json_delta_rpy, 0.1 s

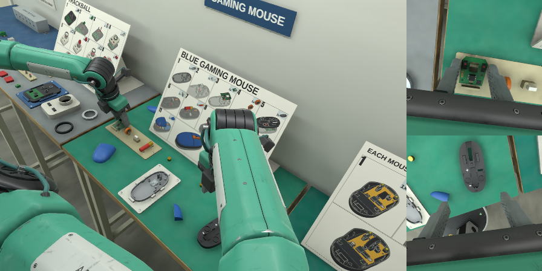R 319 -505 952, 0 0 -100, -54 -84 0, 78. L 596 -72 828, 22 -9 -97, -36 -93 0, 43. Camera -54 -566 1478, 71 21 -67, 35 -94 7

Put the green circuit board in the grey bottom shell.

{"left": {"position": {"x": 0.7, "y": -0.3, "z": -0.6}}}
